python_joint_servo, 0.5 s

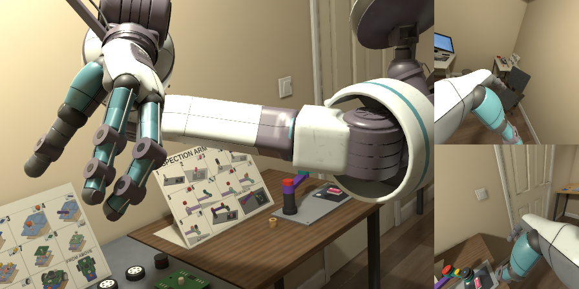R joints 106 114 -84 131 -114 34 -92, 537 -522 284, 45 50 -74, 74 -67 0, 49, tips 22 11 153, 21 106 154, 8 55 93. L joints 126 34 51 119 -97 -62 40, -50 818 583, -7 71 -70, 99 10 0, 119, tips 21 14 152, 30 -130 154, 6 -130 154. Torso joints 439. Base. Camera -490 946 720, 79 -55 -27, -59 -80 -10
right.servo_j([1.852, 1.994, -1.459, 2.289, -1.989, 0.601, -1.603])
right.gripper.move(0.049)
right.move_thumb(0.022, 0.011, 0.153)
right.move_index(0.021, 0.106, 0.154)
right.move_middle(0.008, 0.055, 0.093)
left.servo_j([2.193, 0.588, 0.888, 2.084, -1.697, -1.077, 0.702])
left.gripper.move(0.119)
left.move_thumb(0.021, 0.014, 0.152)
left.move_index(0.030, -0.130, 0.154)
left.move_middle(0.006, -0.130, 0.154)
torso.move(0.439)
base.move(0.000, 0.000, 0.000)

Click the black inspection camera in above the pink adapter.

right.servo_j([1.853, 2.004, -1.487, 2.298, -2.061, 0.594, -1.533])
right.move_thumb(0.022, 0.010, 0.153)
right.move_middle(0.009, 0.055, 0.092)
left.servo_j([2.195, 0.589, 0.886, 2.084, -1.697, -1.078, 0.702])
left.move_thumb(0.021, 0.013, 0.152)
